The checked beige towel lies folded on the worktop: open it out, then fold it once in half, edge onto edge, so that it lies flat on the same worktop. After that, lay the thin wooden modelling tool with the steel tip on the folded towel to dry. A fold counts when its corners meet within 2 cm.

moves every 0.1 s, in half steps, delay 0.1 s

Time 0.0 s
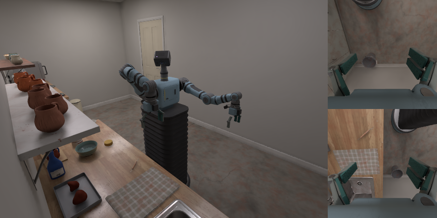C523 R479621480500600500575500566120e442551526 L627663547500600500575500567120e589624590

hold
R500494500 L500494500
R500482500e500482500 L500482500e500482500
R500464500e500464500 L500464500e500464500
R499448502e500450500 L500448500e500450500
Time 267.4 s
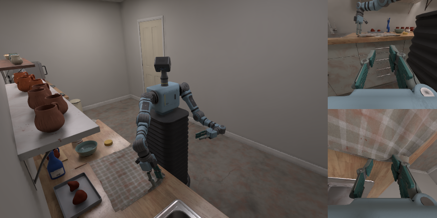C523 R483685436532595493547490588049e464625499 L563687545410500455455500590036e574674613

hold
hold
hold
R500500500
R499500497498504495505e487534505
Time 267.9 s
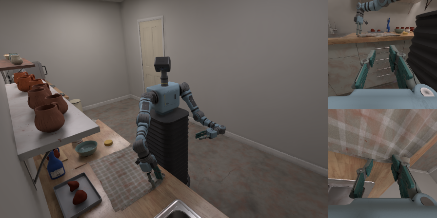C523 R483686436532595493548491587049e464625499 L564687545410500455455500590036e574674613

R497498497495508487500
R496498500493508482500
R495500502492508479500
R497502503493508482500
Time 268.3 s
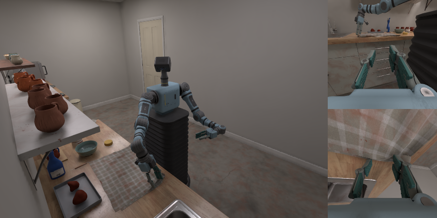C523 R483685435538592489551490585054e458635502 L564687545410500456456500590036e574674613

hold
hold
hold
hold
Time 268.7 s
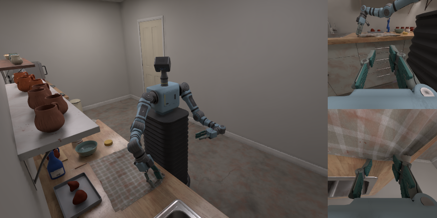C523 R482686435544588484553488584054e452640504 L563687545410500455455500590036e574674613

hold
hold
R503500499
R506502496
R506506496
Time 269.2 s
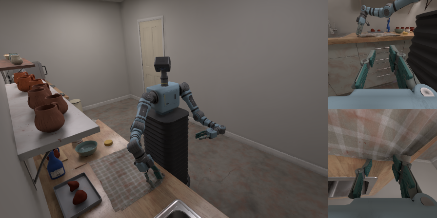C523 R482686435544588484553488584054e452640504 L563687545410500455455500590036e574674613

R503508497
R500510500
R498510499
R498508499
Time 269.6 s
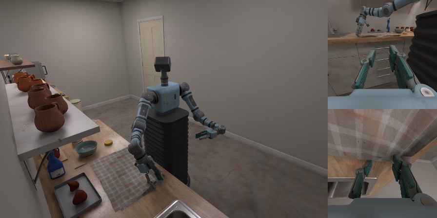C523 R483687435544588484553488584054e454639504 L564687545410500455455500590036e574674613

R500498500
hold
R500500500
hold
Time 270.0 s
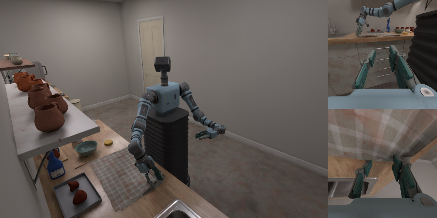C523 R483687434544588484553488584054e454639503 L564687545410500455455500590036e574674613

hold
hold
R500502500
R500504500
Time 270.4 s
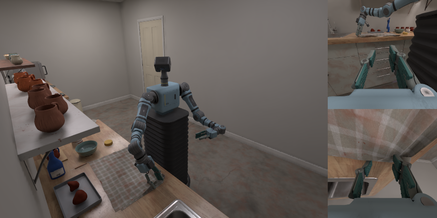C523 R483687435544588484553488584054e454640504 L564687545410500455455500590036e574674613

R500504500
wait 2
R503506499500508500504
R506506501499516502508
R509506500499520502500
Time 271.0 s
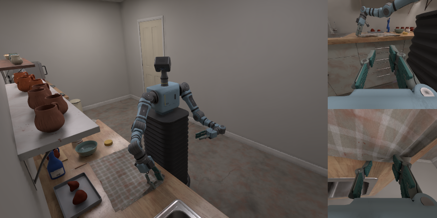C523 R483687434544588483555489583057e453640504 L564687545410500455455500590036e574674613

R509504500500520500504
R509506500500520500500
R509504500500518500504
R511504500500516500500
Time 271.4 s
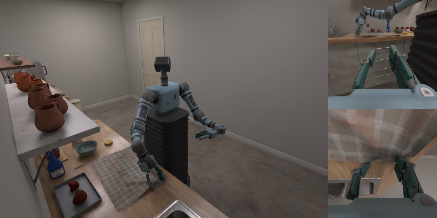C523 R484688434540589476566490575066e451646506 L563687545410500456456500590036e574674613

R511504500500516500500
R511504500500514500503
R509506500500514500500
hold
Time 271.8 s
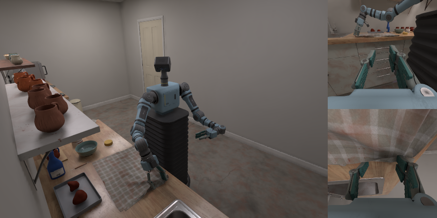C523 R486688434537589472574491567073e451648508 L563687545410500455455500590036e574674613

hold
R503504499
hold
hold
R503496499
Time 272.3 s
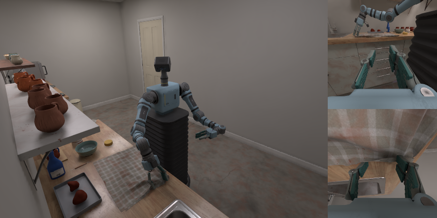C523 R487688434535589470576491564073e451649508 L563687546410500455455500590036e574674613

R503486499
R503476497
R503468493
R503466479
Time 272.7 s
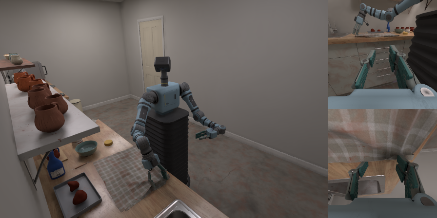C523 R487685434536589470576491564074e451648508 L564687545410500455455500590036e574674613

R501466463
R501470454
R500476456
R501486474
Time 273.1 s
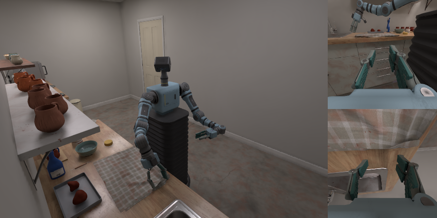C523 R488679427536589471576490565074e458639503 L563687545410500455455500590036e574674613

R500494491
hold
hold
R489506500499498502514
